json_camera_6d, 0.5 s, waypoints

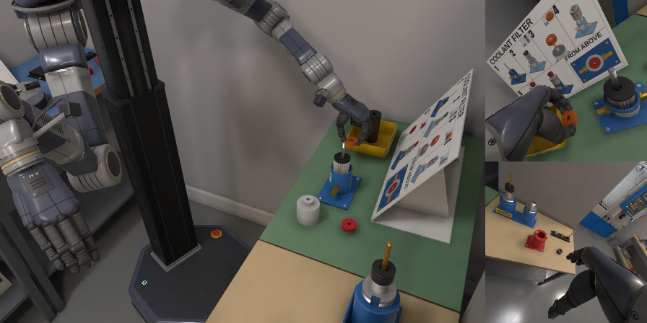R -274 124 688, 7 77 63, 65 44 -62, 96, tips 15 -12 123, 21 106 124, 4 106 125, -13 107 122, -28 104 102. L 319 -65 1214, 7 77 63, -95 -15 29, 26, tips 15 -25 124, 24 -65 125, 6 -66 126, -10 -41 61, -21 -39 55. Base. Camera 838, -7 -78 -63
{"right": {"position": [-0.274, 0.124, 0.688], "rotation": [0.755, -0.454, 0.473, 0.652, 0.441, -0.617], "gripper": 0.096, "thumb": [0.015, -0.012, 0.123], "index": [0.021, 0.106, 0.124], "middle": [0.004, 0.106, 0.125], "ring": [-0.013, 0.107, 0.122], "little": [-0.028, 0.104, 0.102]}, "left": {"position": [0.319, -0.065, 1.214], "rotation": [-0.317, 0.616, -0.721, -0.946, -0.146, 0.291], "gripper": 0.026, "thumb": [0.015, -0.025, 0.124], "index": [0.024, -0.065, 0.125], "middle": [0.006, -0.066, 0.126], "ring": [-0.010, -0.041, 0.061], "little": [-0.021, -0.039, 0.055]}, "base": [0.000, 0.000, 0.000]}

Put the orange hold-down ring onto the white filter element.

{"right": {"position": [-0.274, 0.124, 0.688], "rotation": [0.755, -0.455, 0.472, 0.652, 0.442, -0.617], "gripper": 0.096, "thumb": [0.015, -0.012, 0.123], "index": [0.021, 0.106, 0.124], "middle": [0.004, 0.106, 0.125], "ring": [-0.013, 0.107, 0.122], "little": [-0.028, 0.104, 0.102]}, "left": {"position": [0.280, -0.092, 1.104], "rotation": [-0.433, 0.590, -0.682, -0.899, -0.223, 0.378], "gripper": 0.011, "thumb": [0.016, -0.042, 0.120], "index": [0.023, -0.057, 0.123], "middle": [0.006, -0.056, 0.122], "ring": [-0.010, -0.041, 0.058], "little": [-0.021, -0.040, 0.052]}, "base": [0.000, 0.000, 0.000]}
